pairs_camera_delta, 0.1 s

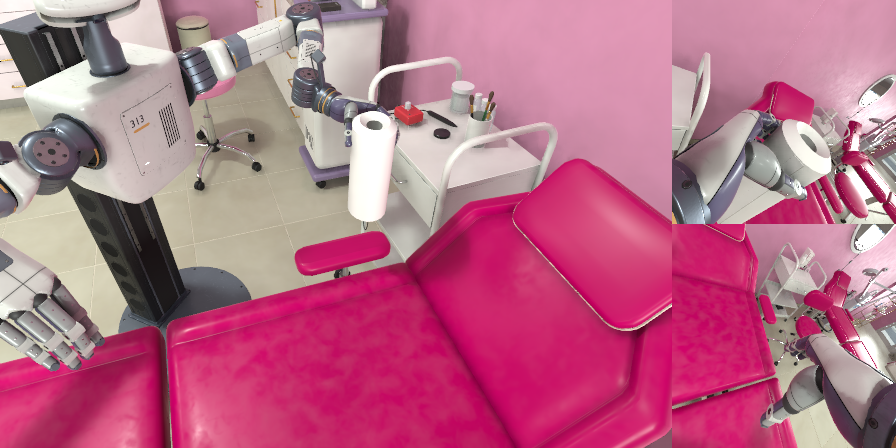R -336 120 530, 0 74 68, 91 28 -30, 96, tips 15 -12 123, 21 106 124, 4 106 125, -13 107 122, -28 104 102. L 80 -181 936, 23 82 -52, -97 16 -18, 85, tips 15 9 124, 21 -91 125, 4 -91 125, -12 -91 122, -27 -86 109. Base. Camera 868, 0 -74 -68

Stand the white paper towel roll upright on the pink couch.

R: position x=+0 y=-1 z=+0 rotation rx=+0.0 ry=+0.0 rz=-0.1 | L: position x=-7 y=+31 z=-17 rotation rx=-0.2 ry=+3.5 rz=+3.2 grip=-15 thumb thumb_x=+1 thumb_y=-16 thumb_z=+3 index index_x=+0 index_y=+9 index_z=+0 middle middle_x=+1 middle_y=+6 middle_z=-1 ring ring_x=+0 ring_y=+2 ring_z=+0 little little_x=+0 little_y=+0 little_z=+0 | base forward=+0 left=+0 turn_left=+0.0
